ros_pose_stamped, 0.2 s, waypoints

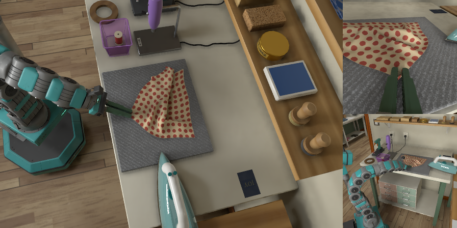R 560 128 926, 79 37 -49, 42 -91 0, 7. Camera 823 -216 1976, -11 37 -92, 86 51 10
pose: {position: {x: 0.5596, y: 0.1276, z: 0.9263}, orientation: {x: -0.843, y: -0.188, z: -0.492, w: 0.109}}
gripper: {position: 0.0071}

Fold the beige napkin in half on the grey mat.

pose: {position: {x: 0.5598, y: 0.1276, z: 0.9235}, orientation: {x: -0.846, y: -0.188, z: -0.487, w: 0.110}}
gripper: {position: 0.0054}
